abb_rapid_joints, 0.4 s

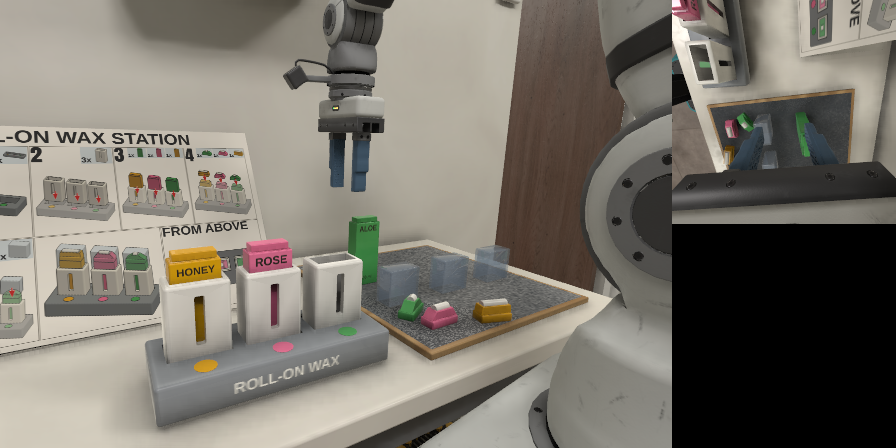R joints 12 13 114 0 53 -95, 496 -94 197, 0 0 -100, 99 -13 0, 50. Torso joints 480. Camera 27 303 261, 76 -61 -21, -62 -78 3
MoveAbsJ [12.3,13.0,113.7,0.2,53.4,-94.8], vmax, fine, tool0;
g_MoveTo 50.4;
Set_torso [479.6];

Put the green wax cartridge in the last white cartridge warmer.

MoveAbsJ [18.5,19.3,107.0,-0.2,53.5,-101.7], vmax, fine, tool0;
